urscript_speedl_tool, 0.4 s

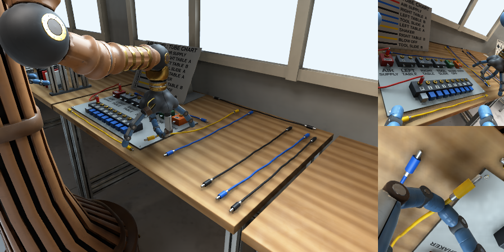R -104 458 853, 0 100 0, -55 0 84, 0, tips 0 -7 164, 135 0 164, -1 8 164, -135 0 165. L -664 260 1171, 98 -2 19, 5 -95 -32, 195, tips 0 110 179, 110 0 179, 0 -109 179, -109 0 179. Camera 505, 0 44 90, 100 0 0

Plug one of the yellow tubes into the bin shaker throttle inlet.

speedl(in_tool([-0.014, 0.033, -0.027, 0.00, -0.08, -0.03]), a=5) # right
rq_move(255) # right
set_thumb([0.000, 0.000, 0.000]) # right
set_index([0.003, 0.000, -0.004]) # right
set_middle([0.000, 0.000, 0.000]) # right
set_ring([-0.007, 0.000, -0.006]) # right
speedl(in_tool([0.000, 0.000, 0.000, 0.00, 0.00, 0.00]), a=5) # left
rq_move(0) # left
set_thumb([0.000, 0.000, 0.000]) # left
set_index([0.000, 0.000, 0.000]) # left
set_middle([0.000, 0.000, 0.000]) # left
set_ring([0.000, 0.000, 0.000]) # left
